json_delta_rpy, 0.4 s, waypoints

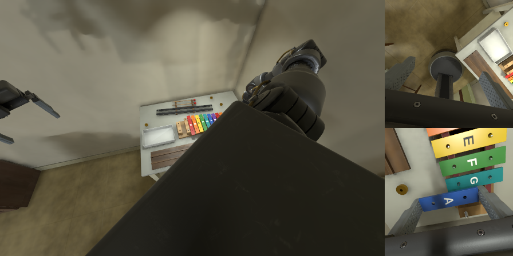R 205 -699 83, 0 0 -100, 82 -57 -1, 93. L 589 102 504, 0 0 -100, 0 -100 0, 110. Base. Head -49 57. Camera 96 -53 819, 36 -41 -84, -75 -66 0

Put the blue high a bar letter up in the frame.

{"right": {"position": {"x": 24.1, "y": -37.7, "z": -0.3}, "rotation": {"roll": -0.2, "pitch": 0.1, "yaw": -0.1}, "grip": 0.79}, "left": {"position": {"x": 0.3, "y": 0.1, "z": -0.2}}, "base": {"forward": 0.0, "left": -0.1, "turn_left": 0.0}, "head": {"pan": 0.1, "tilt": 0.0}}
